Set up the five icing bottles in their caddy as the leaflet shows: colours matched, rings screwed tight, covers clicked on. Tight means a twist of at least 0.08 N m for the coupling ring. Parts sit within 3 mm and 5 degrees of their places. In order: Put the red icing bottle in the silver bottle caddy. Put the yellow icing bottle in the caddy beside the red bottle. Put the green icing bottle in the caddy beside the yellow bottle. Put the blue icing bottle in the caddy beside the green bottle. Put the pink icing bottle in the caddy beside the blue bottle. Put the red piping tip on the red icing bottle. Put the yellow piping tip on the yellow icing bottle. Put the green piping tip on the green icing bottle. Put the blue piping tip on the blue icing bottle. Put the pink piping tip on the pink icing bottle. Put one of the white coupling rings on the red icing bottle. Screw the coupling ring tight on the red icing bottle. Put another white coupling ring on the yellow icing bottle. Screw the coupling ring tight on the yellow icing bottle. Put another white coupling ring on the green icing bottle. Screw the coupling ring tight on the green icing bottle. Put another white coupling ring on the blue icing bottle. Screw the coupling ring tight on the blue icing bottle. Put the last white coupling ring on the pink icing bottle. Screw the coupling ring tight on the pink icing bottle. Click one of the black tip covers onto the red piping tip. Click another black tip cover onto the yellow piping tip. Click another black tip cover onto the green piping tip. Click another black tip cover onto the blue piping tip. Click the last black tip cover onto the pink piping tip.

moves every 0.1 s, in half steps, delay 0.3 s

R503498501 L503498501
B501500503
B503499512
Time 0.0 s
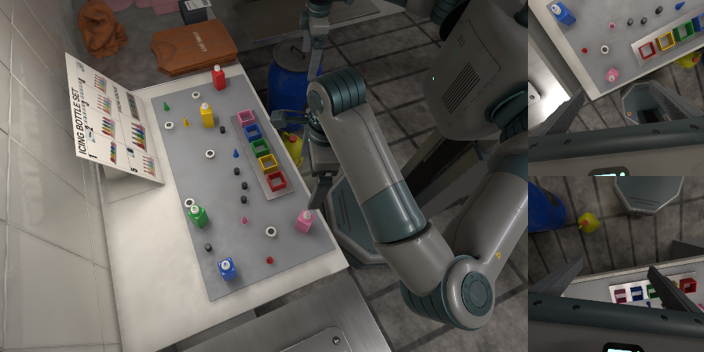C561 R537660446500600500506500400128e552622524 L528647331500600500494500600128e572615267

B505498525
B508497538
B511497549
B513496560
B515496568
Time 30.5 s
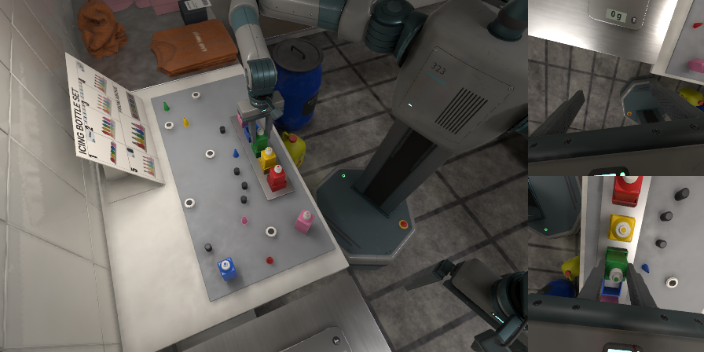C561 R499696396500600500407500462039e488624480 L585647261500600500431500572128e659616241

hold
hold
R503498501500500500500
hold
hold
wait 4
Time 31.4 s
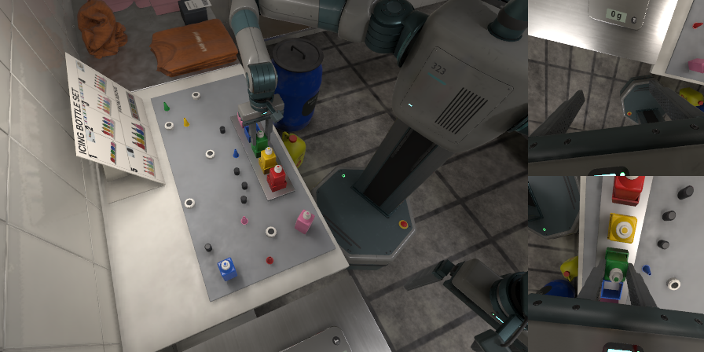C561 R499698396500600500408500462039e488625480 L585647261500600500431500572128e659616241

hold
R503498501500500500521
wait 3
R502492499
R503474501
R502448499
R501418497
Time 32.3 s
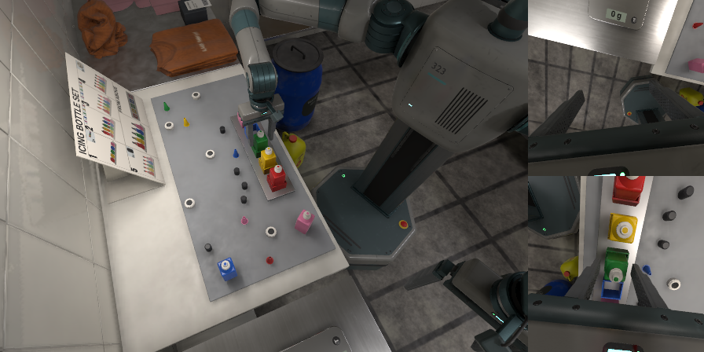C561 R499698396500600500408500462060e488625480 L585647261500600500431500572128e659616241

R498396486
R493394452
R486406414502498499500
R478430378e449478365
R474452355502498499500
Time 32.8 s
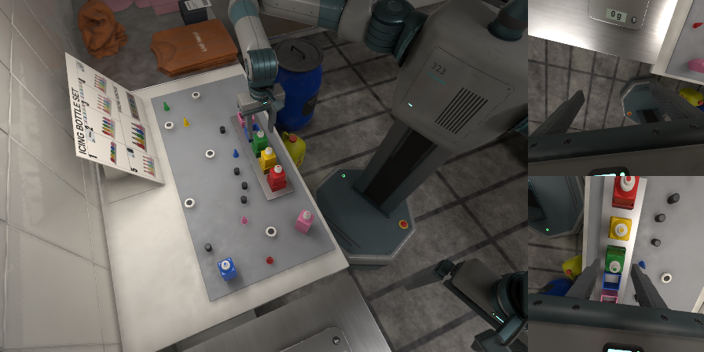C561 R499685395500600499407499462060e488622480 L585647261500600500431500572128e659616241

R471470344500498500500
R470482342
R470490342498496501500
R470498342
R470504342499496503500e501498343
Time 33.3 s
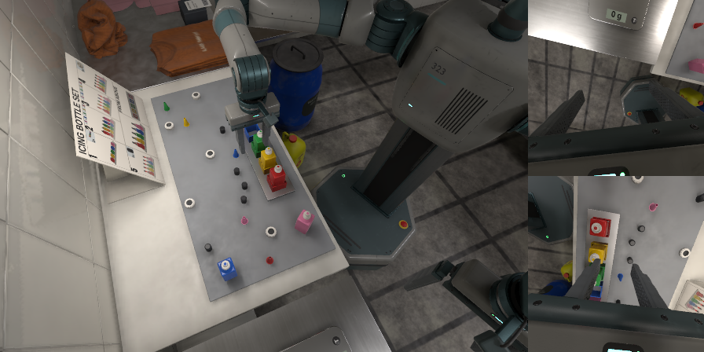C561 R494673369501600501408501461060e479618455 L585648260500600500431500572128e659616241

R469510340e511498345
R469514340
R469516340497498504500
R467520341497496504500
R468526343
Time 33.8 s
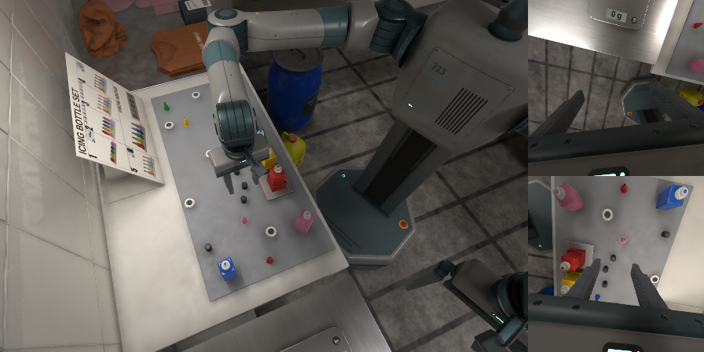C561 R487674336501600501409501459060e478617423 L585647260500600500431500572128e659615241

R468532347
R471536359
R476538388497498504500
R483536422
R489524459
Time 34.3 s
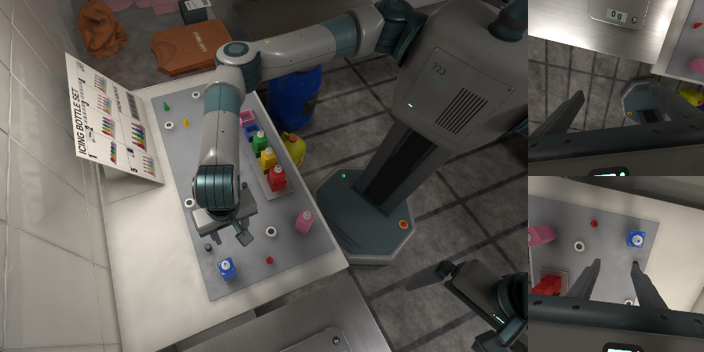C561 R481678304501600501410502457060e486618391 L585647260500600500431500572128e660615241

hold
R495504498
hold
hold
hold
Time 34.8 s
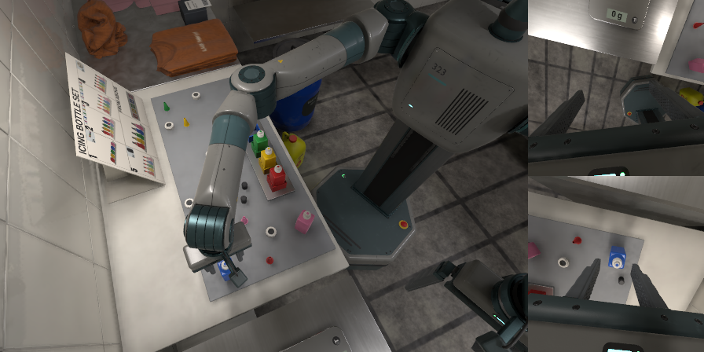C561 R479684290500600501410500456060e496620374 L585647260500600500431500572128e660615241

hold
hold
R501498506
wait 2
R500498504
hold
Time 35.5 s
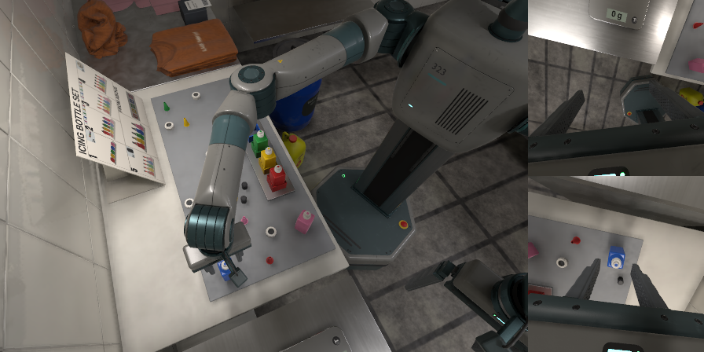C561 R478684290500600500410500456060e496620374 L585647260500600500431500572128e660615241

hold
R499520503499502498500
R497544504
R497570504
R499578503
R502574504
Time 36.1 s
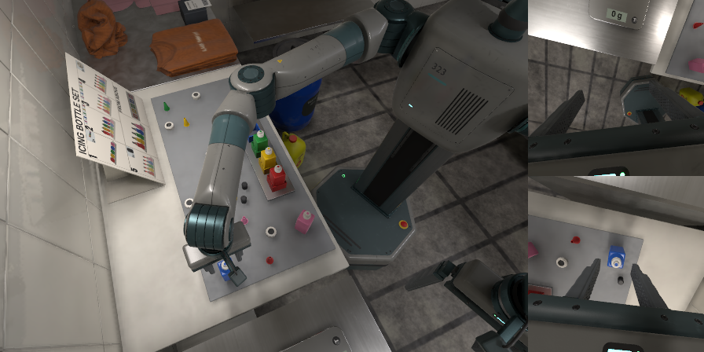C561 R478685291500600500410500457060e495620375 L585647260500600500431500572128e660615241

R502560504
R502538504
hold
hold
hold
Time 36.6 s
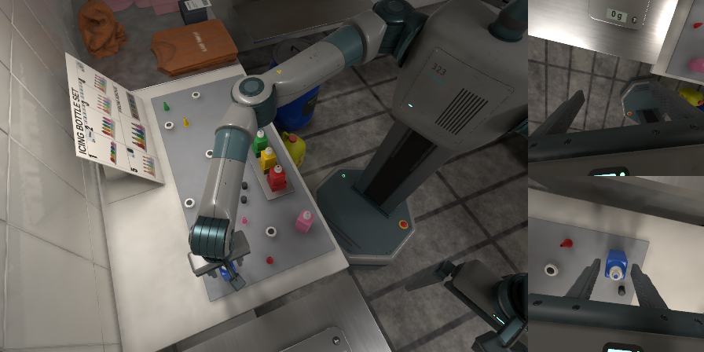C561 R478700291501600500410501457060e496628375 L585647260500600500431500572128e660615241

hold
R502498504500500500471
hold
hold
hold
R501486506
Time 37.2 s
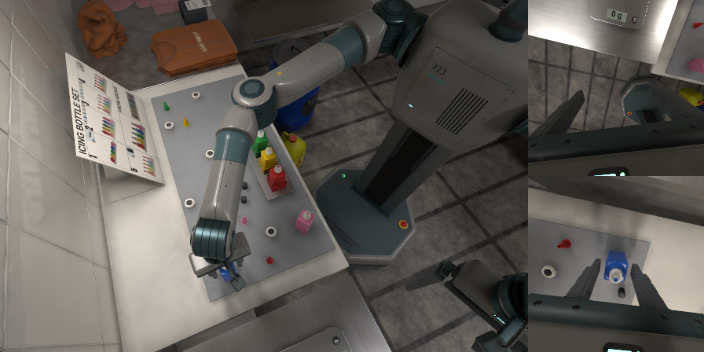C561 R478701291500600500410500457046e496629375 L585647260500600500431500572128e660615241

R502466510500500500492
R504444531
R510430564
R512426600
R515428630
R516432647
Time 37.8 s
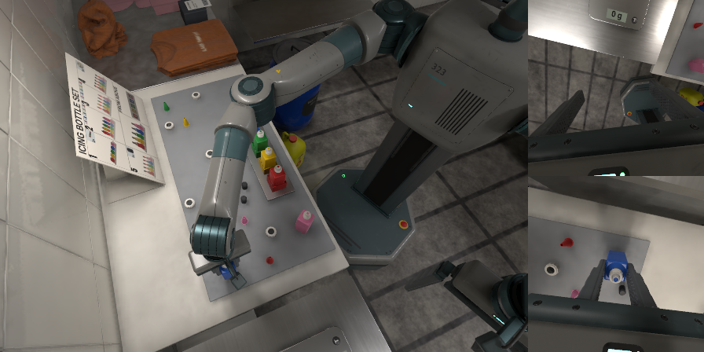C561 R478698292500600500410500457039e495627376 L585648260500600500431500572128e660615241

R519436657501502497500
R521440658
R520444661502504499500
R521448662
R521450662
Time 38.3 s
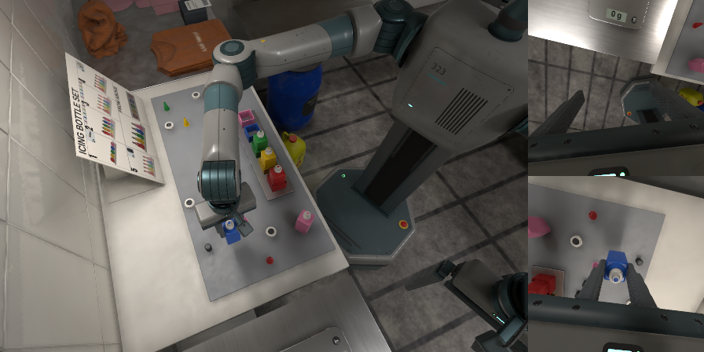C561 R481684316499600499410499457039e482622402 L585647260500600500431500572128e660615241

R521452662501502497500
R522456664
R522460664503504496500e513480649
R522464664
R522466664
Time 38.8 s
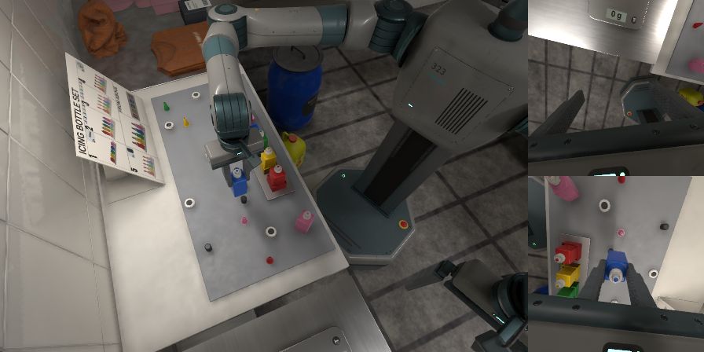C561 R484674348499600499409498459039e477618433 L585647261500600500431500572128e660615241

R523470666502502499500
R523478666
R523488666
R522506655502502499500
R519528635
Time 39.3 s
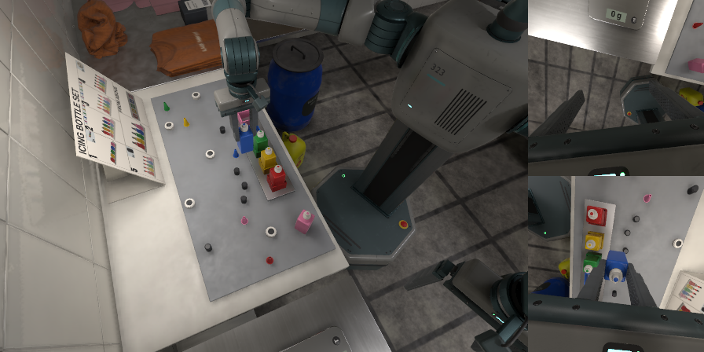C561 R488667381500600499408499460039e482615465 L585647261500600500431500572128e659616241

R515556597
R509586556
R505598524
R503592507
R504566503
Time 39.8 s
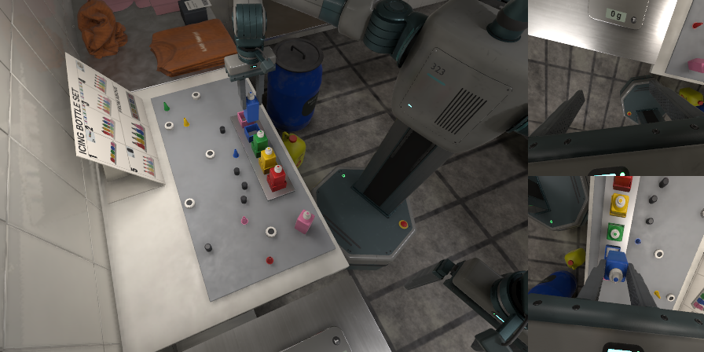C561 R492670410500600499408499461039e496616494 L585647261500600500431500572128e659616241

R504536503
hold
hold
hold
hold
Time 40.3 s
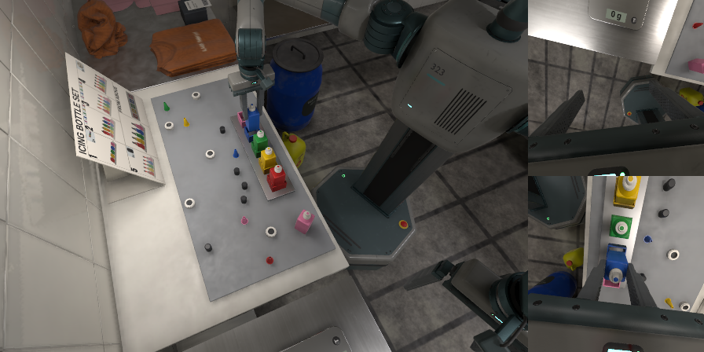C561 R492686413500600500408500461039e498619498 L585647261500600500431500572128e659616241

hold
hold
R505496496
hold
hold
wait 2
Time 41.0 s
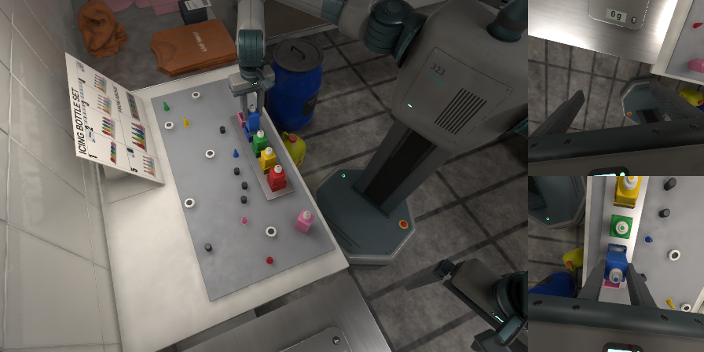C561 R492687413500600500408500461039e499620498 L585647261500600500431500572128e659616241

R503518501e496498495
R503538501500502500500e496500495
R503552501
R503552501
R503542501
R503532501
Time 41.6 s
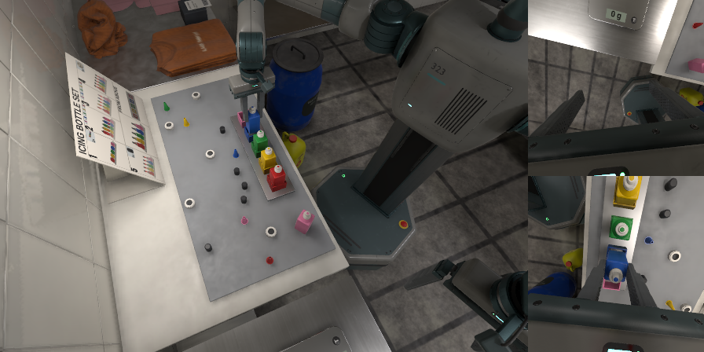C561 R492689413500600500408500461039e498619498 L585647261500600500431500572128e659616241

R503518501
hold
hold
hold
hold
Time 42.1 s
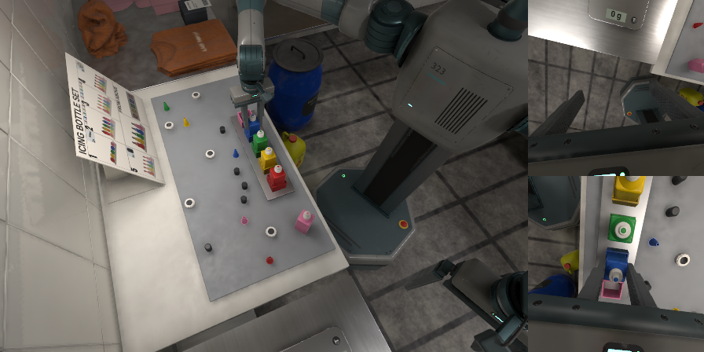C561 R492698413500600500407500462039e498621497 L585647261500600500431500572128e659616241

R503500501500500500521
hold
hold
hold
R502494499
R503474501
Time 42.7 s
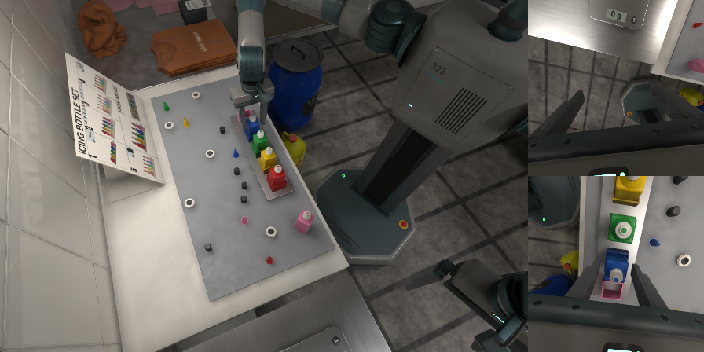C561 R492699413500600500407500462060e498621497 L585647261500600500431500572128e659616241

R504448498
R511426486500498500500
R521416464500494500500
R536420430500488500500
R550430399500484500500
R560446374500478500500
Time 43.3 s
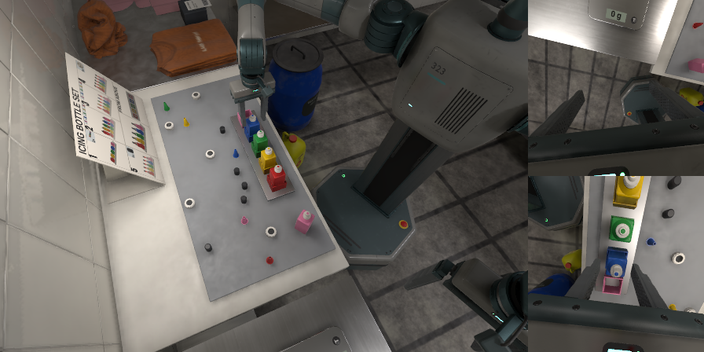C561 R493691412500600499408500462060e498620497 L585647261500600500431500572128e659616241

R566458363500474500500e423492337
R569468361502470499500
R569474361500468500500
R571480360500468500500
R570486358500466500500
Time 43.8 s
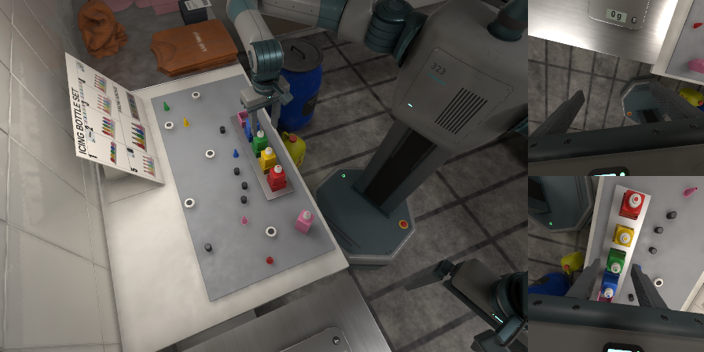C561 R503679390500600500414500450060e486619476 L585647261500600500431500572128e659616241

R571492356500466500500
R570498358498466501500e497496320
R570504358498468501500
R569508361497470499500
R568518364497474499500
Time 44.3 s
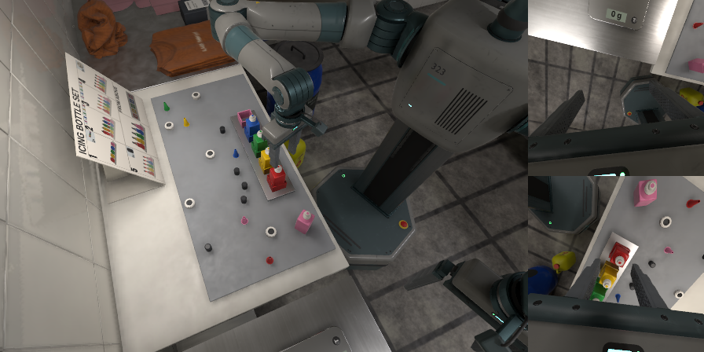C561 R517676361500600501428501431060e477618438 L585647261500600500431500572128e659616241

R562528373497478499500
R549538402498484501500
R533540434498490501500
R518530467
R507516488
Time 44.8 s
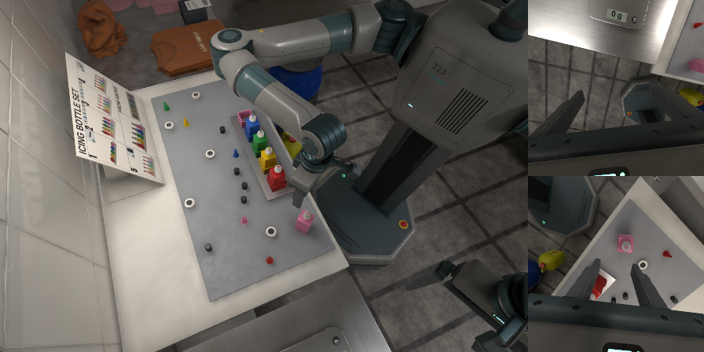C561 R530679333500600501442501418060e482619405 L585647260500600500431500572128e659615241

hold
hold
hold
hold
hold
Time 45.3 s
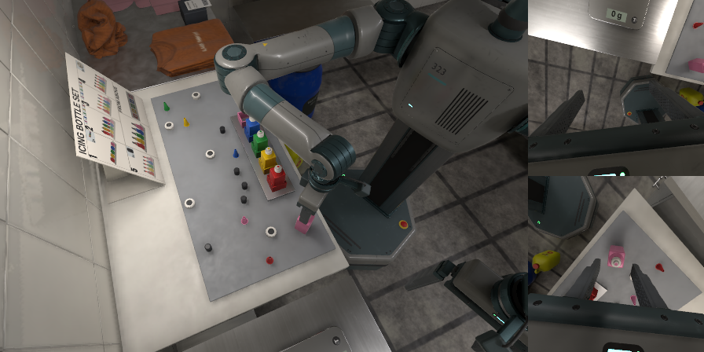C561 R534684326500600500445500417060e485622395 L585647260500600500431500572128e660615241

R500498504
R498498505
hold
R500500504
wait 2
R501520502500498500500
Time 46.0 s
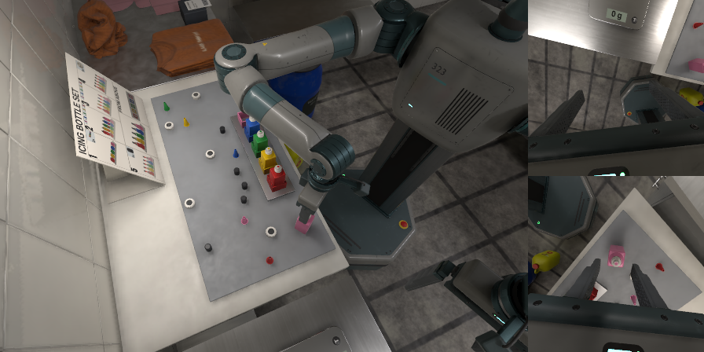C561 R533684327500600500445500417060e485623396 L585647260500600500431500572128e660615241

R500544500500496500500
R500568500
R500578500
R501574502
R501562502
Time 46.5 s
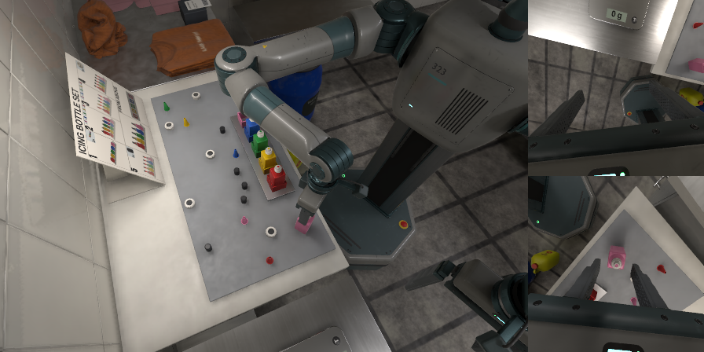C561 R533688327500600500446500416060e485624396 L585647260500600500431500572128e660615241

R501538502
R501518502
hold
hold
hold
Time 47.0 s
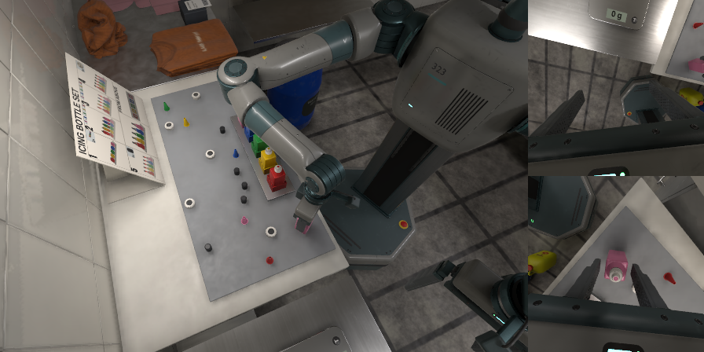C561 R533701326500600500446500416060e486633396 L585647260500600500431500572128e660615241

R501498502499500498471
hold
hold
hold
R502494504
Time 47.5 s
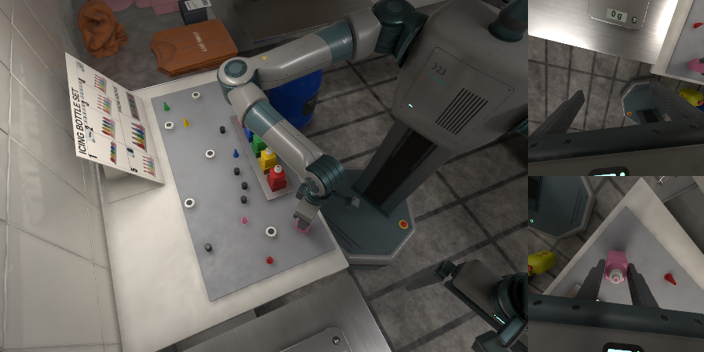C561 R533702326500600500446500416039e486633396 L585647260500600500431500572128e660615241

R502476504
R503448505
R498408510e492438502
R492380521501502502500e486420513
R477368550501506502500e478418543
R465374581501510502500e473430575
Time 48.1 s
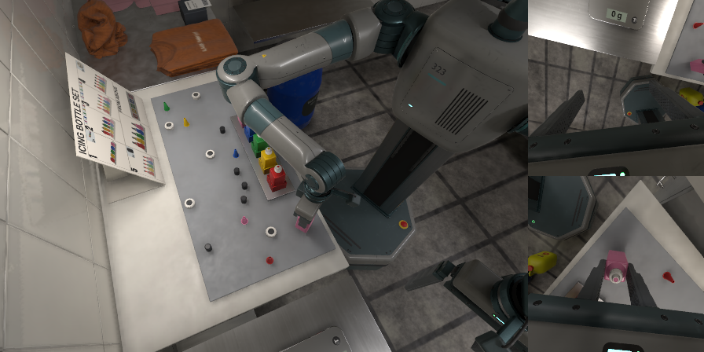C561 R534697327501600500446500416039e485632397 L585647260500600500431500572128e660616241

R452390609500514500500e469440612
R443408627500518500500
R438428640502522499500
R434442646502526499500
R433452649502528499500
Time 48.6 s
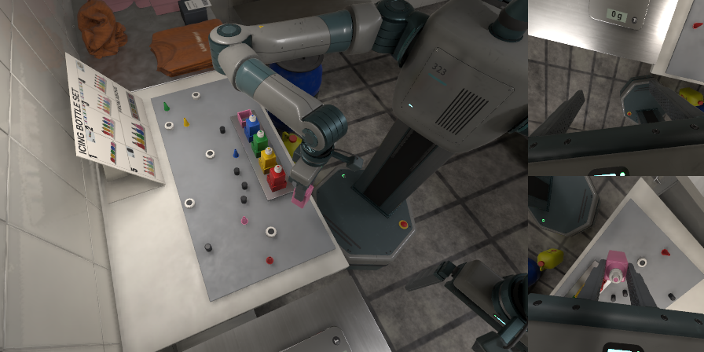C561 R528673339500600499442499419039e481617407 L585647260500600500431500572128e660615241

R432460651502528499500
R431468654502530499500
R431476654503530501500
R432482656503532501500
R432490656503530501500
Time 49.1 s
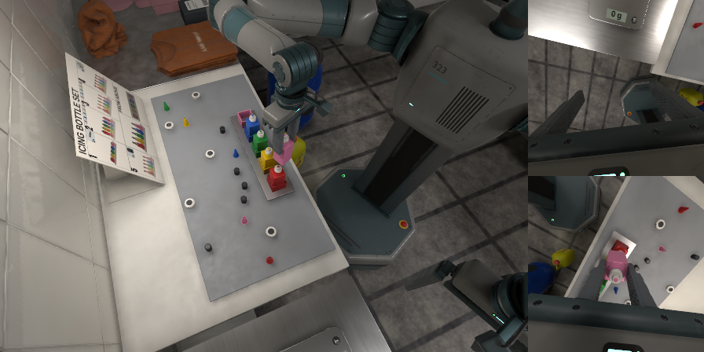C561 R514662368500600499428499430039e478611440 L585647260500600500431500572128e660615241

R432496656502530499500
R431504654502528499500
R430514652501528502500
R435526648501524502500
R441546634501520502500e592514620
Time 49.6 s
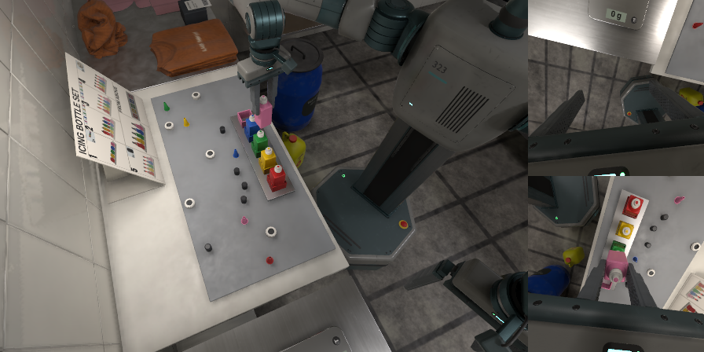C561 R499660399501600499415500447039e487613478 L585647261500600500431500572128e660615241

R452566613501516502500e580512595
R469592574e554512563
R484606541e531508534
R496604515e510508513
R502586504
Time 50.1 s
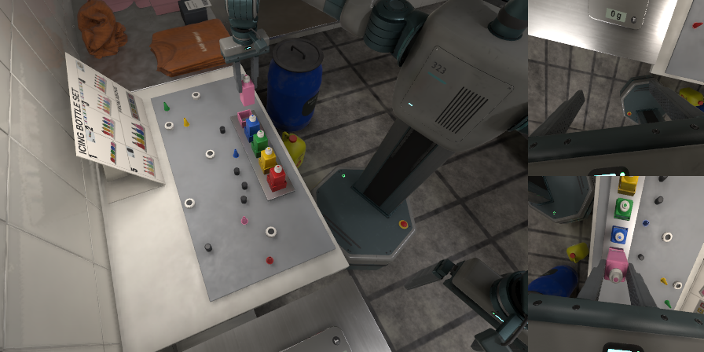C561 R487668426500600499408500461039e506615507 L585647261500600500431500572128e660616241

R503552501
R504524500500500500500
hold
hold
R502496499
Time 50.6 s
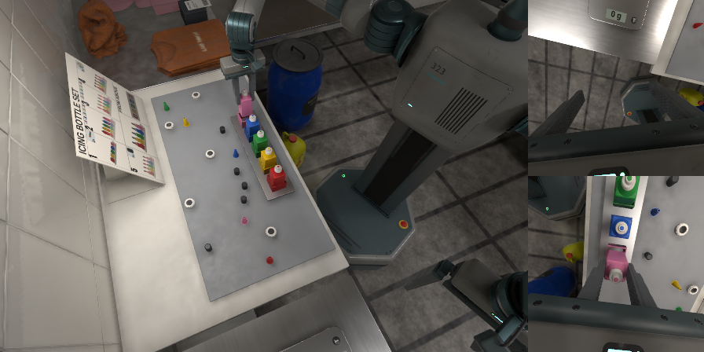C561 R485687430500600500408500462039e510617511 L585647261500600500431500572128e659616241

hold
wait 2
R504494498
R505494496
hold
hold
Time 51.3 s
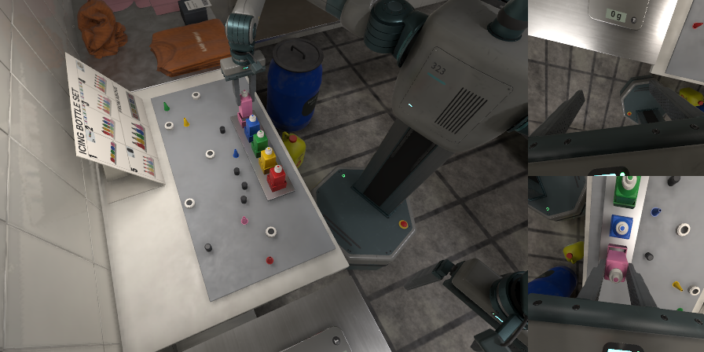C561 R485687430500600500408500462039e510617511 L585647261500600500431500572128e659616241

hold
R503498501
hold
R503504501
R503518501
R501532502
R501542502
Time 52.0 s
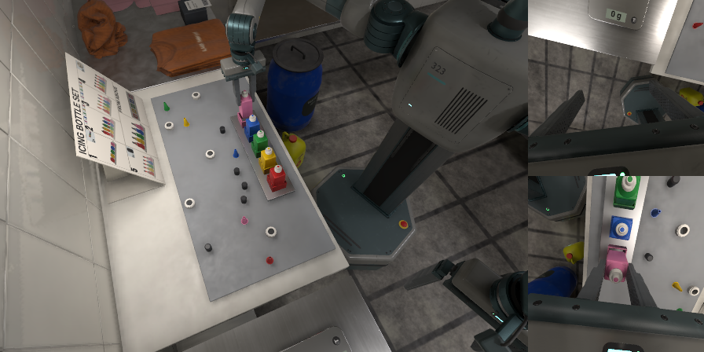C561 R485687429500600500408500462039e510617511 L585647261500600500431500572128e659616241

R502544499
R503538501
R503530501
R503522501
R503516501
